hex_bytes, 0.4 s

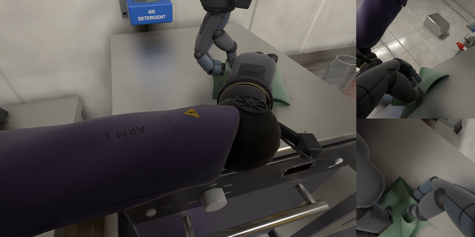R 101 198 356, 65 76 4, -76 63 17, 0, tips 17 27 106, 26 42 107, 7 42 107. L 140 200 295, 23 73 64, -25 68 -69, 14, tips 17 -25 106, 26 -55 106, 7 -55 106. Head -15 44. Camera 1352, 0 70 72, 100 0 0

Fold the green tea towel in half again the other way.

8028027FC800800800FFF80080080080080080080080080080481883E800800800D0F7FF8107FB800800800800800800800800
